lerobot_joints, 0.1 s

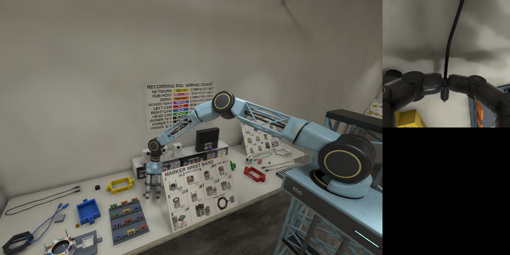R joints 76 79 34 64 -31 45 -121, 540 -686 844, 18 10 -98, 23 96 14, 2, tips 0 -15 157, 30 110 169, 0 10 160, -30 113 166. Torso joints 691. Base. Camera 776 221 1636, -44 -81 -39, -89 46 5
{"j1.pos": 76.0, "j2.pos": 79.0, "j3.pos": 34.0, "j4.pos": 64.0, "j5.pos": -31.2, "j6.pos": 45.2, "j7.pos": -121.0, "grip.pos": 1, "thumb_x.pos": 0.0, "thumb_y.pos": -14.8, "thumb_z.pos": 157.3, "index_x.pos": 30.3, "index_y.pos": 109.6, "index_z.pos": 168.6, "middle_x.pos": 0.0, "middle_y.pos": 10.4, "middle_z.pos": 159.9, "ring_x.pos": -30.3, "ring_y.pos": 113.5, "ring_z.pos": 166.5, "t1.pos": 691.0, "forward.pos": 0.0, "left.pos": 0.0, "turn_left.pos": 0.0}

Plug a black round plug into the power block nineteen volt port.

{"j1.pos": 76.0, "j2.pos": 79.1, "j3.pos": 34.1, "j4.pos": 63.8, "j5.pos": -31.2, "j6.pos": 45.5, "j7.pos": -121.1, "grip.pos": 0, "thumb_x.pos": 0.0, "thumb_y.pos": -13.1, "thumb_z.pos": 156.8, "index_x.pos": 30.3, "index_y.pos": 110.4, "index_z.pos": 168.1, "middle_x.pos": 0.0, "middle_y.pos": 7.8, "middle_z.pos": 158.7, "ring_x.pos": -30.3, "ring_y.pos": 115.4, "ring_z.pos": 164.9, "t1.pos": 691.0, "forward.pos": 0.0, "left.pos": 0.0, "turn_left.pos": 0.0}
